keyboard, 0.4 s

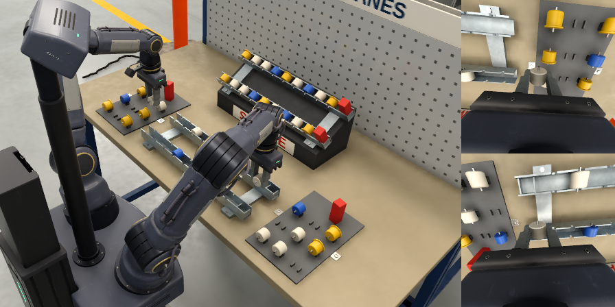R 125 935 993, 0 100 -1, -67 0 74, 31. L -233 933 1385, 0 100 0, -67 0 74, 31. Base. Camera 1025, 3 65 76, 100 -4 0

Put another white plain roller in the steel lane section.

R> a45 r1 w77 x31 L> d17 s75 x31
